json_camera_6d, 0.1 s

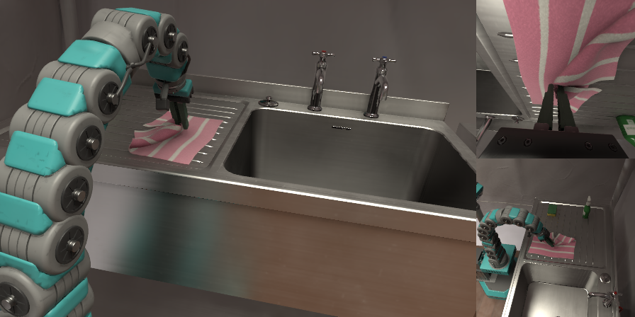R -142 -88 937, 4 58 81, -98 -14 15, 7. Camera 1259, 7 -90 -43
{"arm": {"position": [-0.142, -0.088, 0.937], "rotation": [-0.201, 0.803, -0.561, -0.979, -0.142, 0.147], "gripper": 0.007}}

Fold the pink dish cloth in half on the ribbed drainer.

{"arm": {"position": [-0.140, -0.084, 0.938], "rotation": [-0.200, 0.802, -0.563, -0.979, -0.140, 0.147], "gripper": 0.005}}
